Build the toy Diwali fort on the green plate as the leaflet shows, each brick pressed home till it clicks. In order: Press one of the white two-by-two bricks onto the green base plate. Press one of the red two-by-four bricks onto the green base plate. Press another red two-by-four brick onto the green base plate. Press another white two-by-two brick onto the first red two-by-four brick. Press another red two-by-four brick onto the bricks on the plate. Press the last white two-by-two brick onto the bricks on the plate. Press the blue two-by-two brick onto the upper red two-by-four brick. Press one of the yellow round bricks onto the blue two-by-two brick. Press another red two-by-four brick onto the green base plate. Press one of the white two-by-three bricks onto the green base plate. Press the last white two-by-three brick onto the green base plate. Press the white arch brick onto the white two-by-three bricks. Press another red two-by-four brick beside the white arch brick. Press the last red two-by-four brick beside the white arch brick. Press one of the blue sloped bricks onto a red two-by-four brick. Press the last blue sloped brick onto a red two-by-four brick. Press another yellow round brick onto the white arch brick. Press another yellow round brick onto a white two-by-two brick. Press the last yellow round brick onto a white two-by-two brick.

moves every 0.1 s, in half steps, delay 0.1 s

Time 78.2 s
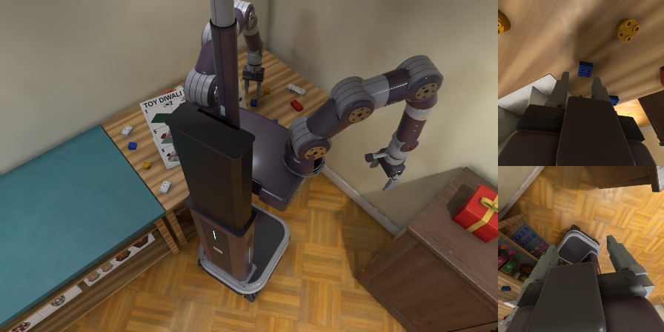C556 R628752406500600500526500403094e607628402 L509768533496599483598501481045e497652509

L498518497
L497506499
L498498501500500500500
L500498500
hold
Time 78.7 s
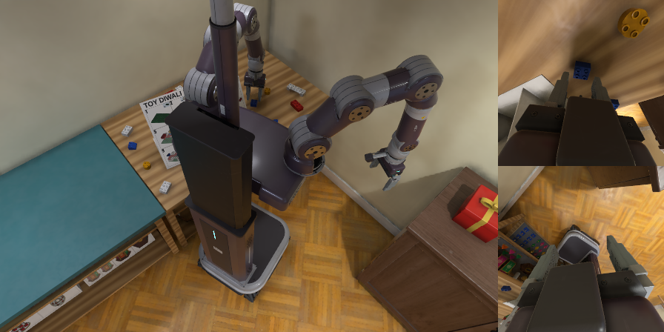C556 R628752406500600500526500403094e607628402 L510773531497598483598500482045e498655510

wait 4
L496498500
hold
hold
hold
L497510499
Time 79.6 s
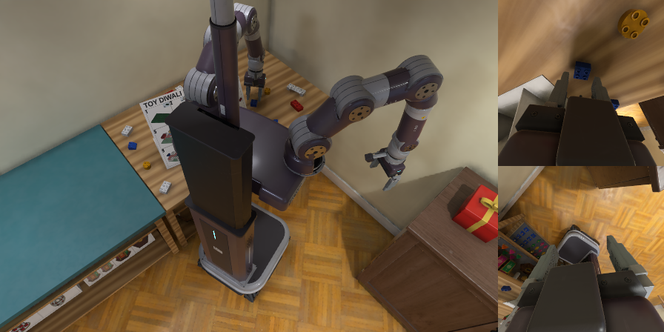C556 R628752406500600500526500403094e607628402 L510773531497598483598500482045e498655510

L497522499
L497528499
L498526501
L499520498
L500510500
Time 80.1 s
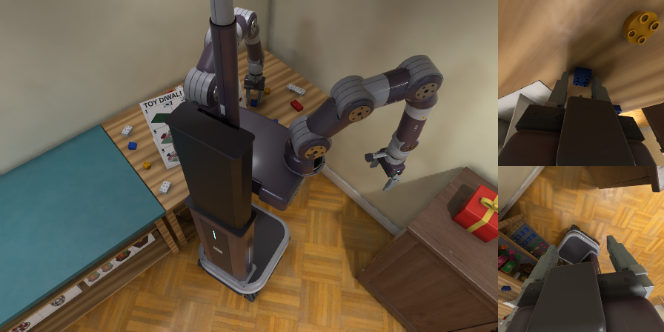C556 R628752406500600500526500403094e607628402 L510778531496598483598500482045e498661511

hold
L497500499
L497500499500500500460
L499498498500500500460
L499498498500500500460
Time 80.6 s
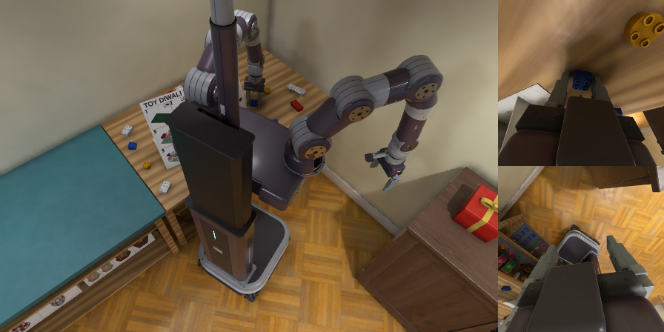C556 R628752406500600500526500403094e607628402 L510780531497598483598500482045e498662511

L497498499500500500490
L497498499500500500490
L499498498502500499490
hold
hold
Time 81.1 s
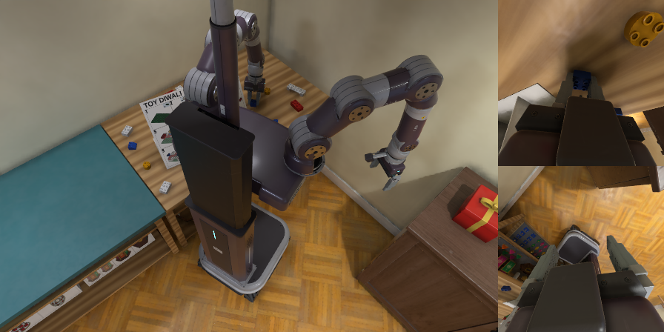C556 R628752406500600500526500403094e607628402 L510780531497599483598500482030e498662511

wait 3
L496492509
L489482521499502498500
L470472535501506497500
L445468545502510499500
L419470544503514498500
